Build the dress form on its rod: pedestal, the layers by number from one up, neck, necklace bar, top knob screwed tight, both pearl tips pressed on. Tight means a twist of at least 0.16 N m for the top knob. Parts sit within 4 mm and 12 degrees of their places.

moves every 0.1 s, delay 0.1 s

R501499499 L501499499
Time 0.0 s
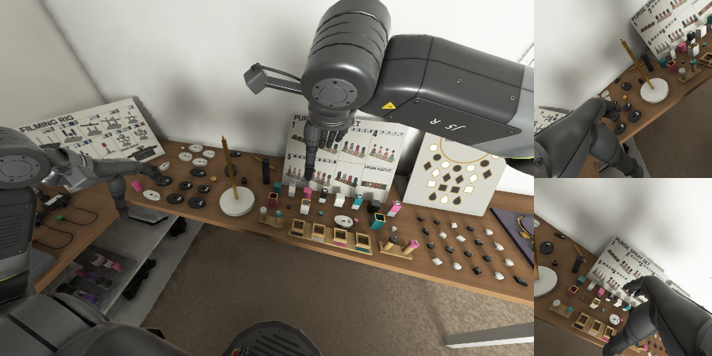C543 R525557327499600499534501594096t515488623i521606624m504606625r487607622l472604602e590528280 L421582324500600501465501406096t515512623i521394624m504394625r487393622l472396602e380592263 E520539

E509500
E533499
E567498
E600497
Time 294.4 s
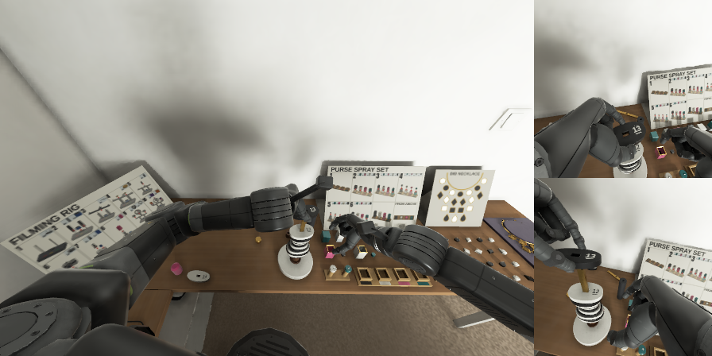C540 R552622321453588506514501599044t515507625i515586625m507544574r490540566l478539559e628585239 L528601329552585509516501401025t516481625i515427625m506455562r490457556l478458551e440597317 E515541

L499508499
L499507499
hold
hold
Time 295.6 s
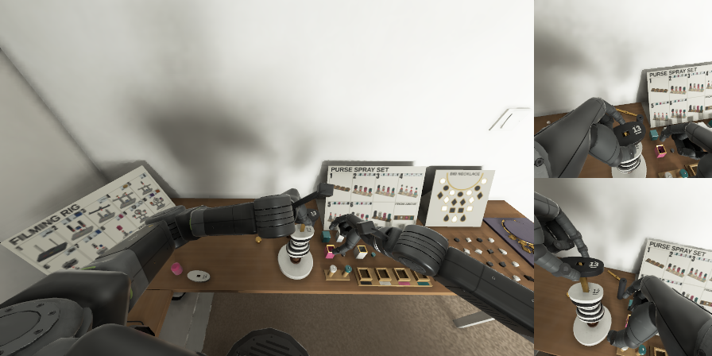C541 R552622321453588506514501599044t515507625i515586625m507544574r490540566l478539559e629585239 L528605329552585509516501401025t516481625i515427625m506455562r490457556l478458551e439599316 E515542

L499509499
L499517499
L499524499t500491498
L499530499e490510491
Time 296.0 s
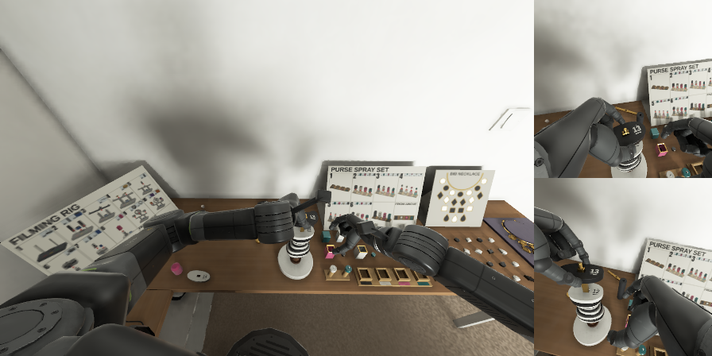C541 R552622321453588506514501599044t515507625i515586625m507544574r490540566l478539559e629585239 L529611329552585509516501401025t516481625i515427625m506455562r490457556l478458551e437602313 E515542

L499531498e490510491
L499525498e492508492
L498517499t500490499i501511498
L498508499t500488498i501514497
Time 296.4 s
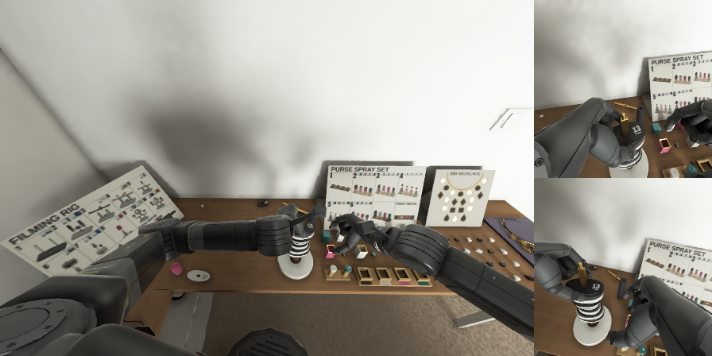C541 R552621321453588506514501599044t515507625i515586625m507544574r490540566l478539559e629585239 L529621329552585509515501401025t516481624i515426625m506455562r490457556l478458551e433605310 E515542

L499503499t500490499i501512498
Li501511498
Lt501487498i502513497
Lt501485498i502515497
Lt500493499i500508499
Lt499500500i499500500
Lt500501500i500499500
Lt500502500i500499500
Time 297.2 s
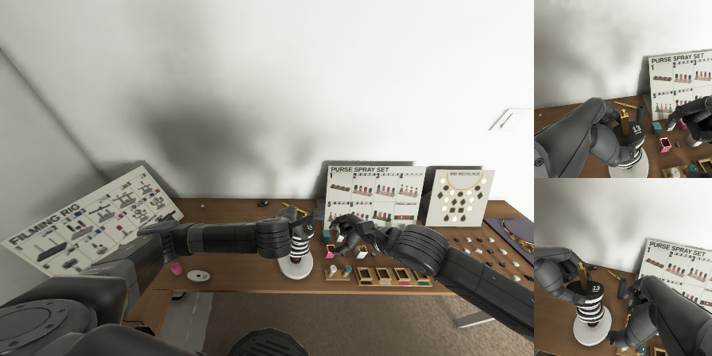C540 R552621321453588506514501599044t515507625i515586625m507544574r490540566l478539559e629585239 L529622329552585509515501401027t516482625i515425625m506455562r490457556l478458551e433605310 E515542

L499499500t500502500i500498500
Lt500503500i500498500
Lt499506500i500493500m500501504r500502503l500502503
Li500494500m500501506r500503504l500501503
Li500496500m500499507r500502506l501503504
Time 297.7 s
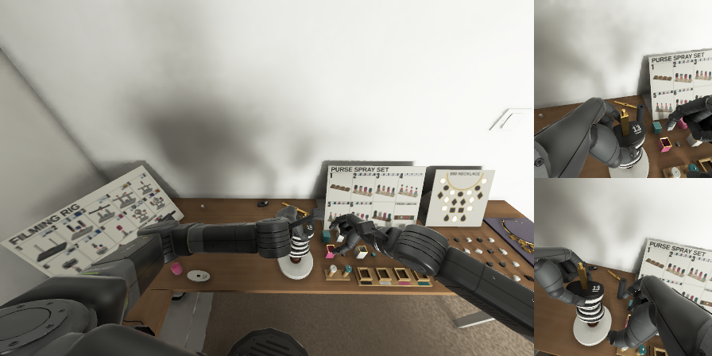C540 R552621321453588506514501599044t515507625i515586625m507544574r490540566l478539559e629585239 L529622329552585509515501401034t515486625i515420626m506456564r490458558l478459552e433605310 E515542

Lm500500506l501501505
Lm500500505l500500503
Lm500501504r500500502l500500503
L494494498r500500502
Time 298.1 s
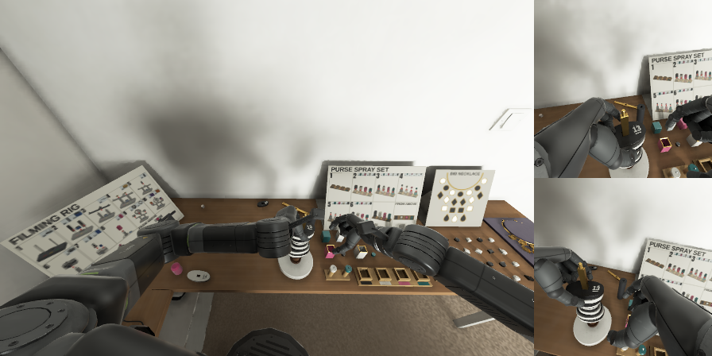C540 R552621321453588506514501599044t515507625i515586625m507544574r490540566l478539559e629585239 L529622329552585509515501401037t515489625i515418625m506456573r490460563l478460557e433605310 E515542

L484486497r500500502
L472476500500501500500r500500502l501500501
L463470507500504501500
L459467517500507501500e455469504
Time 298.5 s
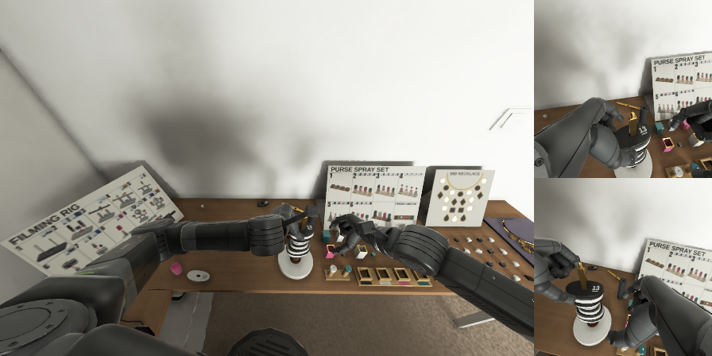C540 R552621321453588506514501599044t515507625i515586625m507544574r490540566l478539559e629585239 L519614330552585508514501401037t515489625i515418625m506457574r490460565l479461559e425601310 E515542

L461466526500509501500e453463503
L462468533500510502500e452461499
L460473534500510502500
L453482532500510501500
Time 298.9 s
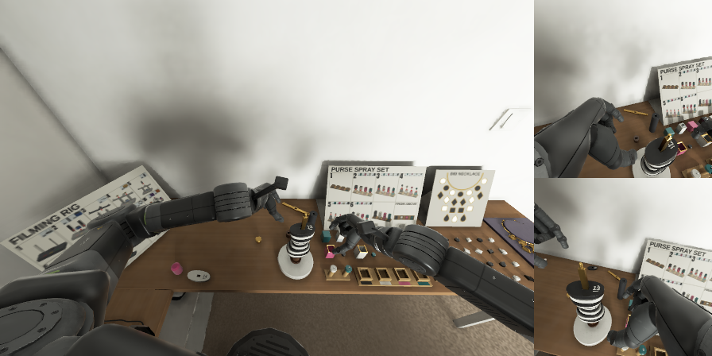C541 R553621321453588506514501599044t515507625i515586625m507544574r490540566l478539559e629585239 L506603340550586502502501400037t515489625i515418625m506457574r490460566l479461559e406587310 E515542

L448493528500510501500
L445505523500510501500
L446515517500509501500
L448525509501509501500
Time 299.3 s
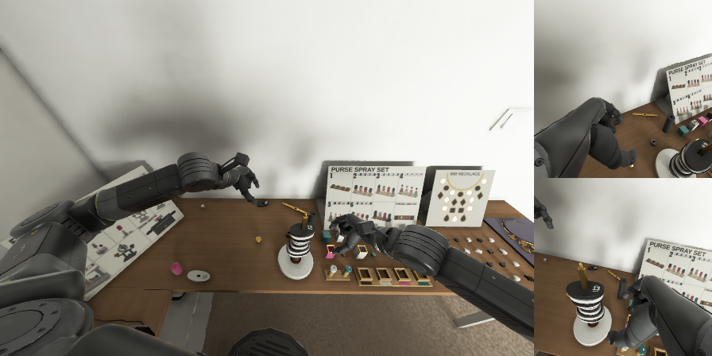C541 R553621321453588506514501599044t515507625i515586625m507544574r490540566l478539559e629585239 L483603351549587495487501401037t515489625i515418625m506457574r490460566l479461559e387576297 E515542

L451533501501508501500
L453539495501508502500
L457541491500508502500
L460543489500508501500
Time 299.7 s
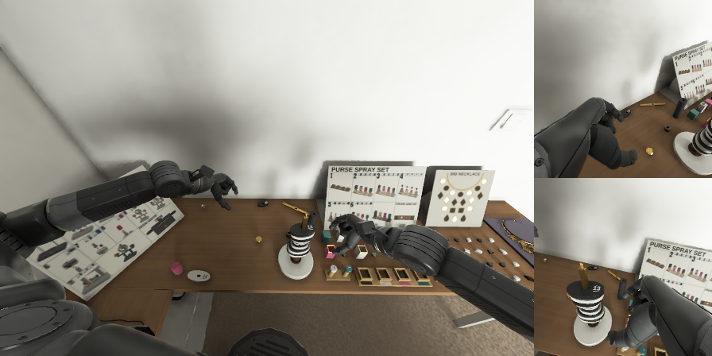C540 R553621321453588506514501599044t515507625i515586625m507544574r490540566l478539559e629585239 L467616351546588491477502403037t515489625i515418625m506457574r490460566l479461559e376567284 E515542

L462544487500507501500
L464545484501506501500
L466545481501506501500
L469543478500506501500
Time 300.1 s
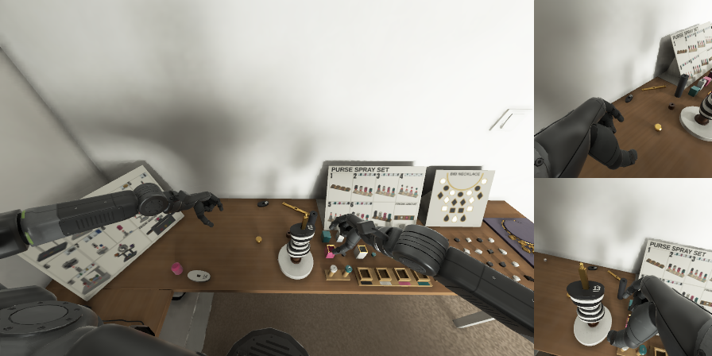C540 R553621321453588506514501599044t515507625i515586625m507544574r490540566l478539559e629585239 L450636345544589486467502406037t515489625i515418625m506457574r490460566l479461559e373561278 E515542

L472539477500506501500
L474535477500505501500
L477532476501505501500
L479529475501504501500
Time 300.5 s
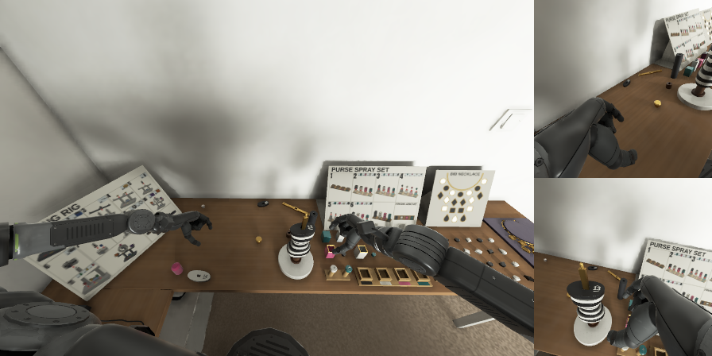C540 R553621321453588506514501599044t515507625i515586625m507544574r490540566l478539559e629585239 L440650337542589483461501408037t515489625i515418625m506457574r490460566l479461559e372561275 E515542

L482525475500504501500
L486519479500503501500
L492513483
L494510485501502500500
